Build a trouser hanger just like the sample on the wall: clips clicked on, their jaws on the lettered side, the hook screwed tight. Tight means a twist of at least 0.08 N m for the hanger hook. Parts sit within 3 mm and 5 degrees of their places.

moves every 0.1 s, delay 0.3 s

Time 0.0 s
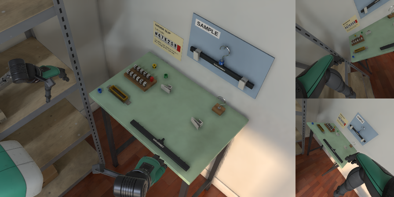C552 R499716339500600500543500590096t515488623i521606624m504606625r487607622l472604602e481724257 L414720432500600500458500409096t515512623i521394624m504394625r487393622l472396602e341728415

hold
B501498500
B504492499
R501500500 B509483498
B513473497
B517465497
B521458496
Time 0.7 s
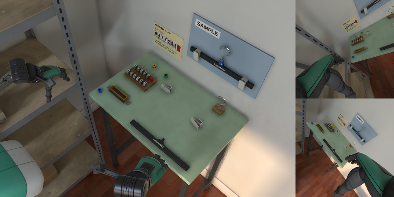C552 R501715339501600500543500590096t515488623i521606624m504606625r487607622l472604602e482724256 L416720432500600500458500409096t515512623i521394624m504394625r487393622l472396602e342728415

R501500499 L501499499 B525452495
B527446495
B529441494
B531437494
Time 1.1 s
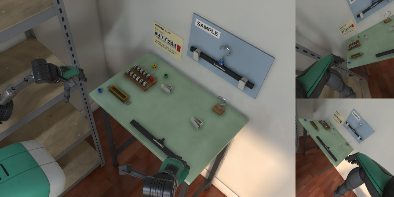C552 R519715338500600500544500590096t515488623i521606624m504606625r487607622l472604602e497724256 L435720432500600500457500410096t515512623i521394624m504394625r487393622l472396602e358728416

B532435493
B532435494
B532436494
B531438494
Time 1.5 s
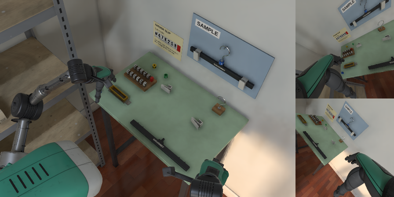C552 R547716336500600500545500589096t515488623i521606624m504606625r487607622l472604602e523724254 L465720432500600500455500411096t515512623i521394624m504394625r487393622l472396602e387728417

B529441494
B527446494
B524451495
B521458496
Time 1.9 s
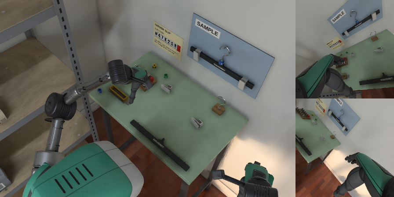C552 R578716334500600500547500588096t515488623i521606624m504606625r487607622l472604602e551724252 L497720431500600500453500411096t515512623i521394624m504394625r487393622l472396602e419728417

B517466497
B513474497
B509483498
B505492499
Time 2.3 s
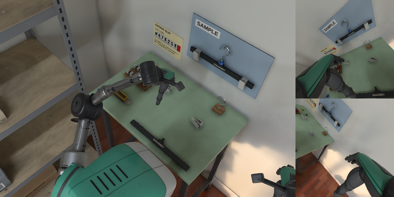C552 R600716331500600500548500588096t515488623i521606624m504606625r487607622l472604602e574724250 L521720429499600500452500412096t515512623i521394624m504394625r487393622l472396602e443728416

hold
hold
hold
hold
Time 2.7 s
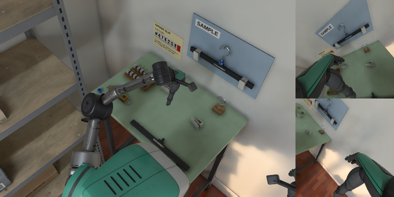C552 R607716331500600500549500587096t515488623i521606624m504606625r487607622l472604602e582724249 L528720429499600500452500412096t515512623i521394624m504394625r487393622l472396602e453728417

hold
hold
hold
hold
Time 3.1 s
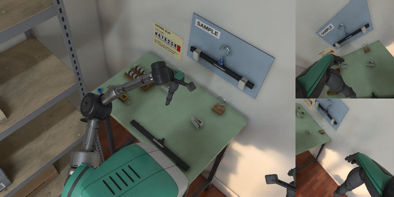C552 R606716331500600500549500587096t515488623i521606624m504606625r487607622l472604602e582724249 L528720429500600500452500412096t515512623i521394624m504394625r487393622l472396602e453728417

hold
hold
R499495499e504499501 L499495499
R498488497e508495501 L498487497e499489496
R498480496501500499500e509487499 L498477496501500499500e499481494
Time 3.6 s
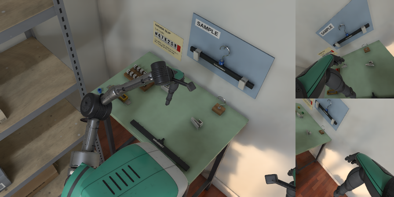C552 R606716331500600500549500587096t515488623i521606624m504606625r487607622l472604602e582724249 L528720429500600500452500412096t515512623i521394624m504394625r487393622l472396602e453728417

R498474496e507479498 L498472496e501478492
R498470498e504473499 L499469498501500500500e504477491
R500474500e502474498 L500475500e504480492
R501479501e501476497 L501480501e502482493
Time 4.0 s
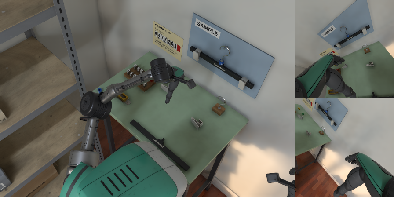C552 R606711330500600500549499587096t515488623i521606624m504606625r487607622l472604602e584722249 L527715428500600501452501412096t515512623i521394624m504394625r487393622l472396602e453724415

R501481501e501478496 L500482501e501483494
R500480501e501478496 L500481500e501483494
R500480500e501477496 L500480500e502483494
R500480501e501476497 L500480501e503483493
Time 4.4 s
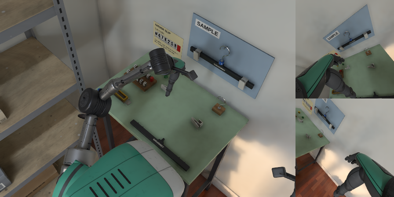C552 R606700329501600501549499587096t515488623i521606624m504606625r487607622l472604602e585711249 L527704428500600501452501412096t515512623i521394624m504394625r487393622l472396602e454715412

R501480502e501476497 L501481502e503483493
R501483503500500501500e501477497 L501485502499500500500e502484494
R501488502e503482497 L501489503e500487496
R501496502e504492500 L501497503
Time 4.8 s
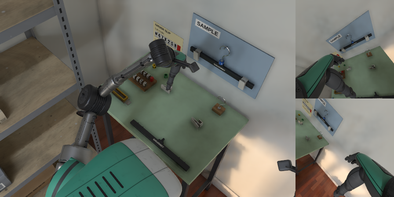C552 R606691330501600501549499587096t515488623i521606624m504606625r487607622l472604602e586701247 L527695428500600501452501412096t515512623i521394624m504394625r487393622l472396602e455707409

Re503499501
R501501501499500500500
hold
hold
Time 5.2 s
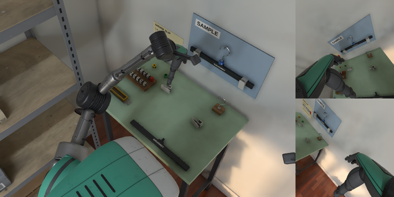C552 R606686330500600501549500587096t515488623i521606624m504606625r487607622l472604602e587694246 L527691429500600501452501412096t515512623i521394624m504394625r487393622l472396602e455702407

hold
R500500499
R504505500501502502500
R508511501501504505500
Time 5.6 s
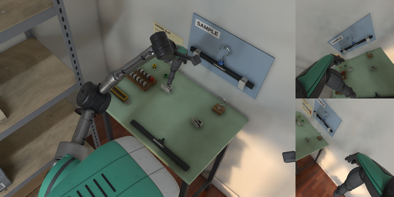C552 R606687331500600499549501587096t515488623i521606624m504606625r487607622l472604602e587693247 L528692429500600500452500412096t515512623i521394624m504394625r487393622l472396602e455703407

R512517501502506507500
R515524502502508509500
R516531505502509511500 L500499499500500501500
R515538511501510513500e514528507
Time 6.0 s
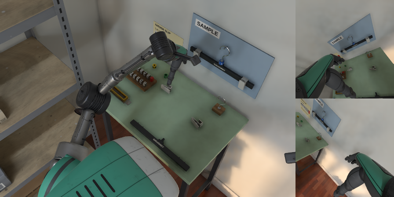C552 R608689331497600500551501586096t515488623i521606624m504606625r487607622l472604602e588696247 L527691429500600500452501412096t515512623i521394624m504394625r487393622l472396602e455703407

R512545517500511515500e514530510
R507549524499510515500e516534516
R500552532499509515500e518538523
R491553541498508515500e518538530
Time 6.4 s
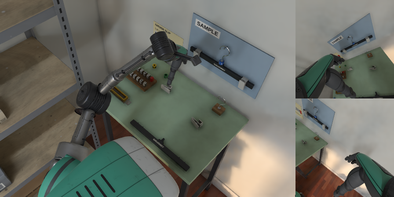C552 R613701333482598505561508579096t515488623i521606624m504606625r487607622l472604602e594707249 L527691429499600500452500412096t515512623i521394624m504394625r487393622l472396602e455702407

R481552549497507514500e517536539
R468546557496505511500e514531546
R455545562495503509500e512528554
R444537565495501506500e507520559
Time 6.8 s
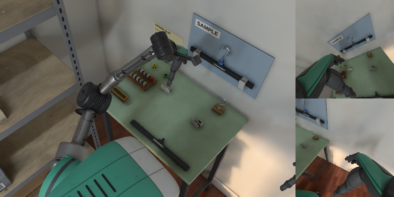C552 R613723346461592507567524570096t515488623i521606624m504606625r487607622l472604602e601722258 L528692429499600500452500412096t515512623i521394624m504394625r487393622l472396602e455703407

R435532562495499502500e503515563
R427524558496498498500e498506564
R422521551497498494500e493499564
R421517543499497491500e488492561
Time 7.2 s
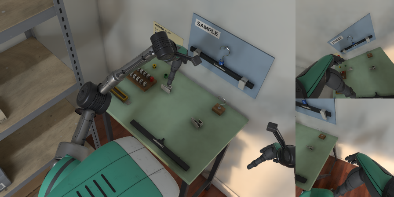C552 R596741371449586502566538564096t515488623i521606624m504606625r487607622l472604602e605733280 L528692429499600500452500412096t515512623i521394624m504394625r487393622l472396602e455703407

R423516535501497489500e484487557
R427515527502497488500e481483553 L500500500
R433514519503497486500e478480548
R442513513505497486500e477479542
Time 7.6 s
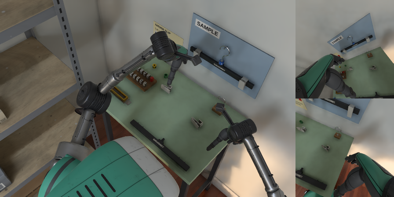C552 R565750392455589496567537565096t515488623i521606624m504606625r487607622l472604602e603734307 L528691429499600500452500412096t515512623i521394624m504394625r487393622l472396602e455702407

R450512508506497486500e477479535
R459512505506497487500e477481530
R467509503506497489500e479481524
R475509501505498491500e482485518
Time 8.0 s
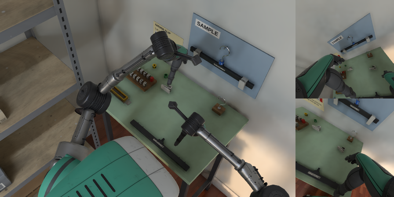C552 R537757402473596498569521569096t515488623i521606624m504606625r487607622l472604602e594725327 L528691429499600500452500412096t515512623i521394624m504394625r487393622l472396602e455702407

R482507500504498493500e485488513
R488504500503499495500e489490509
R493504499502499497500e494495505
hold
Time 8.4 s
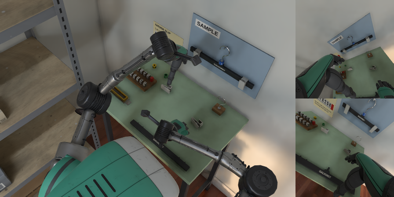C552 R524762403490599505569504573096t515488623i521606624m504606625r487607622l472604602e585718338 L527692429499600500452500412096t515512623i521394624m504394625r487393622l472396602e456703407

hold
R500500500
hold
Rt500502501i500498501m500497500r500497500l500498501
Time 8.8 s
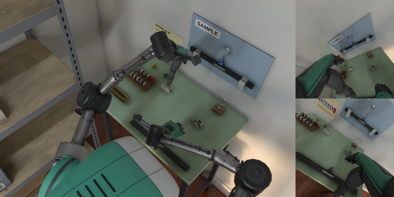C552 R520763403495600508568498574096t515488623i521606624m504606625r487607622l472604602e582715340 L528691429499600500452500412096t515512623i521394624m504394625r487393622l472396602e456702407

R500503500t500508501i500492501m500492500r500492500l500494503
R500509500t500511501i500489501m500488500r500488500l500492504
R500517499t500512500i500487500m500488500r500488500
R500523499t500512500i500489500m500488500r500488500l501496502
R500526500t500513500i500488500m500488500r500488500l501493503
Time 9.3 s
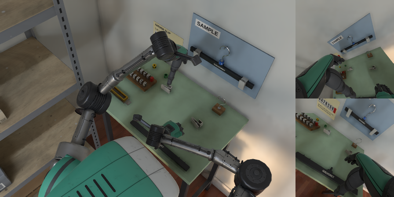C552 R520764404495600508568498574092t515493624i521600626m504601625r488601622l472600604e582716340 L528691429499600500452500412096t515512623i521394624m504394625r487393622l472396602e455703407

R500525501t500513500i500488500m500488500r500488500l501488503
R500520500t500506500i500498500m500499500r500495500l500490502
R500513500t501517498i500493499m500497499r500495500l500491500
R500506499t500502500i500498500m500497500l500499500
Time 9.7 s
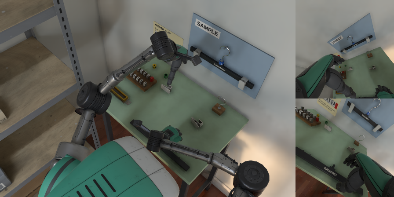C552 R520774404495600508568498574062t515508624i521585626m504585625r488585622l473593608e582720341 L528691429499600500452500412096t515512623i521394624m504394625r487393622l472396602e455703407

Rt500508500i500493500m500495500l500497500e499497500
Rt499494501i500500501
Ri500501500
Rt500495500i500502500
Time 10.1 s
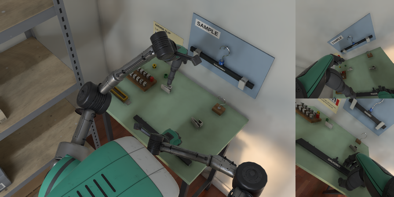C552 R520779404494600508568498574045t516520624i521578625m504580625r488579622l473583609e582723341 L528691429499600500452500412096t515512623i521394624m504394625r487393622l472396602e455703407

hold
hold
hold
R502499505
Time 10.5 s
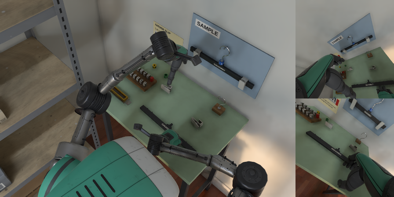C552 R520779403495600508568498574048t515515624i521578625m504579625r488579622l473580609e581722341 L528691429499600500452500412096t515512623i521394624m504394625r487393622l472396602e455702407

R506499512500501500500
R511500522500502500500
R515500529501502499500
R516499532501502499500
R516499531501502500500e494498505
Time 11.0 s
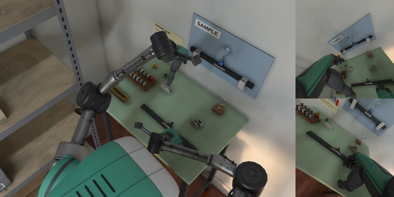C552 R521779406495600508568498573048t515515624i521578625m504579625r488579622l473580609e581723341 L528691429499600500452500412096t515512623i521394624m504394625r487393622l472396602e455702407

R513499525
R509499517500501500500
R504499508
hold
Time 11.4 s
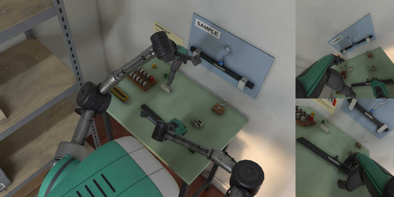C552 R528779418495600508570497571048t515515624i521578625m504579625r488579622l473580609e579723343 L528691429499600500452500412096t515512623i521394624m504394625r487393622l472396602e455702407

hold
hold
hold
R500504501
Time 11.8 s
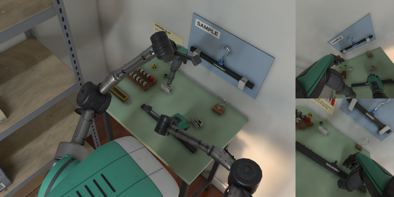C552 R530779423495600508571498571048t515515624i521578625m504579625r488579622l473580609e578723344 L528691429499600500452500412096t515512623i521394624m504394625r487393622l472396602e455702407

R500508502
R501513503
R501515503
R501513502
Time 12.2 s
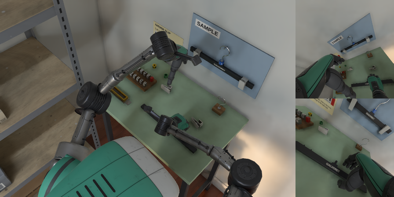C552 R530780423495600508571498571048t515515624i521578625m504579625r488579622l473580609e578723344 L528691429499600500452500412096t515512623i521394624m504394625r487393622l472396602e455702407

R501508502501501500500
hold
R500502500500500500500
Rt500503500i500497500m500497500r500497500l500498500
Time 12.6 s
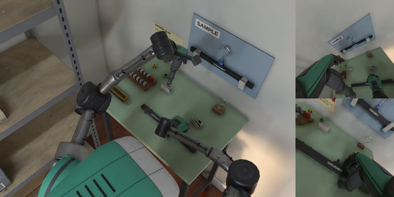C552 R531785424495600508571497571048t515515624i521578625m504579625r488579622l473580609e577726344 L528691429499600500452500412096t515512623i521394624m504394625r487393622l472396602e455702407

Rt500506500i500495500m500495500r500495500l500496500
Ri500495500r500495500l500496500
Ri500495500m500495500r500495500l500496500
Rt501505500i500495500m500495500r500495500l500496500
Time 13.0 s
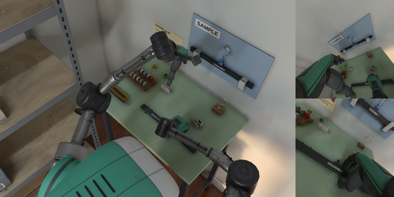C552 R531785425495600509571497570047t514515624i521577626m504577625r488577622l473579609e577726344 L528691429499600500452500412096t515512623i521394624m504394625r487393622l472396602e455702407

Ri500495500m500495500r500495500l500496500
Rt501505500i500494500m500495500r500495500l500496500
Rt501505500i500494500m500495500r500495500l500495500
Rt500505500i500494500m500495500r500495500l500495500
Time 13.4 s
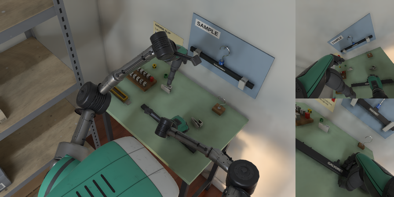C552 R530785425495600509571498570038t514518624i521570626m504571625r488571622l473574609e577726344 L527691429499600500452500412096t515512623i521394624m504394625r487393622l472396602e455702407

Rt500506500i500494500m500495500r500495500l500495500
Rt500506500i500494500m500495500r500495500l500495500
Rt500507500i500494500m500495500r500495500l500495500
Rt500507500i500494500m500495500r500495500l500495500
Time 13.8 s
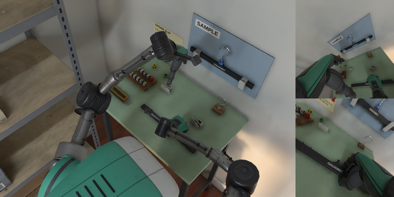C552 R530785425495600509571498570029t515520625i521563626m504565625r488565622l472568609e577726344 L527691429499600500452500412096t515512623i521394624m504394625r487393622l472396602e455702407

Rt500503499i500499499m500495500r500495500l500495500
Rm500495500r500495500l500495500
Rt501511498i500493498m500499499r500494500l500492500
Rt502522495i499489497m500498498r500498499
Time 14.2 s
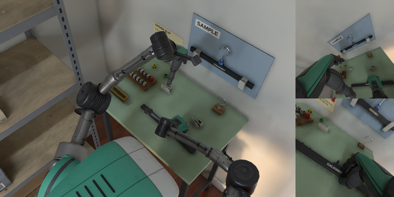C552 R530785425495600509571497570021t515523625i521559627m504559625r488558622l472562609e577726344 L527691429499600500452500412096t515512623i521394624m504394625r487393622l472396602e455702407

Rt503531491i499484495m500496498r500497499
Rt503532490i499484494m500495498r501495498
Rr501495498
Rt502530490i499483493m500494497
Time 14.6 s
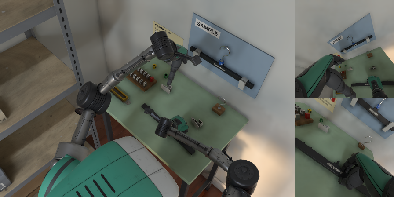C552 R531785425495600509571497570019t515523625i521558626m504558625r487556622l472554609e577726344 L527691429499600500452500412096t515512623i521394624m504394625r487393622l472396602e455702407

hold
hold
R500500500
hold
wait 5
